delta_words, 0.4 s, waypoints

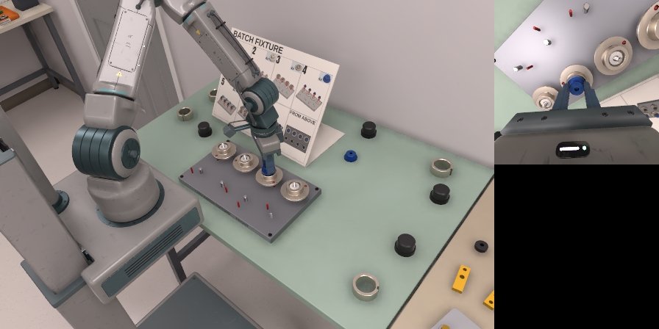R -38 773 816, 0 100 0, -28 0 96, 28. Base. Camera 850, -8 68 73, 99 12 0

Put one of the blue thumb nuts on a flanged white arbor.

R down 1 cw 3 open 13 B500500500
